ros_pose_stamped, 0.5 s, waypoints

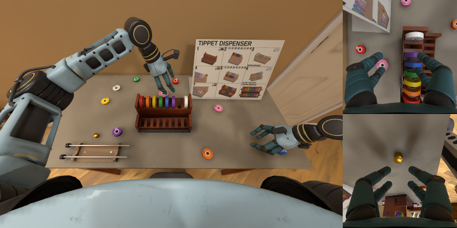R 285 -373 56, 15 40 -91, -94 35 0, 35, tips 19 -26 131, 19 25 131, -19 26 131, -19 -26 131. L 507 11 179, 2 -39 -92, -100 -2 -2, 70, tips 19 43 131, 19 -43 131, -19 -42 131, -19 43 131. Base. Head 0 58. Camera 121 -1 540, 53 0 -85, 0 -100 0
right_pose: {position: {x: 0.2848, y: -0.3725, z: 0.0561}, orientation: {x: -0.558, y: 0.801, z: 0.123, w: 0.177}}
right_gripper: {position: 0.0347}
right_thumb: {thumb_x: 0.0186, thumb_y: -0.0255, thumb_z: 0.1307}
right_index: {index_x: 0.0186, index_y: 0.0254, index_z: 0.1312}
right_middle: {middle_x: -0.0186, middle_y: 0.0256, middle_z: 0.1312}
right_ring: {ring_x: -0.0186, ring_y: -0.0257, ring_z: 0.1310}
left_pose: {position: {x: 0.5068, y: 0.0112, z: 0.1790}, orientation: {x: 0.699, y: -0.687, z: 0.148, w: 0.134}}
left_gripper: {position: 0.0698}
left_thumb: {thumb_x: 0.0186, thumb_y: 0.0431, thumb_z: 0.1310}
left_index: {index_x: 0.0186, index_y: -0.0430, index_z: 0.1309}
left_middle: {middle_x: -0.0186, middle_y: -0.0422, middle_z: 0.1307}
left_ring: {ring_x: -0.0186, ring_y: 0.0425, ring_z: 0.1310}
base: {forward: 0.0000, left: 0.0000, turn_left: 0.000}
head: {pan: 0.001, tilt: 1.014}

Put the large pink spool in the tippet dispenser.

right_pose: {position: {x: 0.2850, y: -0.3729, z: 0.0560}, orientation: {x: -0.558, y: 0.801, z: 0.123, w: 0.177}}
right_gripper: {position: 0.0353}
right_thumb: {thumb_x: 0.0185, thumb_y: -0.0256, thumb_z: 0.1307}
right_index: {index_x: 0.0186, index_y: 0.0257, index_z: 0.1313}
right_middle: {middle_x: -0.0186, middle_y: 0.0254, middle_z: 0.1311}
right_ring: {ring_x: -0.0186, ring_y: -0.0254, ring_z: 0.1315}
left_pose: {position: {x: 0.5786, y: 0.0357, z: 0.1322}, orientation: {x: 0.666, y: -0.616, z: 0.317, w: 0.277}}
left_thumb: {thumb_x: 0.0186, thumb_y: 0.0432, thumb_z: 0.1310}
left_index: {index_x: 0.0186, index_y: -0.0426, index_z: 0.1310}
left_middle: {middle_x: -0.0186, middle_y: -0.0423, middle_z: 0.1307}
left_ring: {ring_x: -0.0186, ring_y: 0.0426, ring_z: 0.1310}
base: {forward: -0.0001, left: -0.0001, turn_left: 0.000}
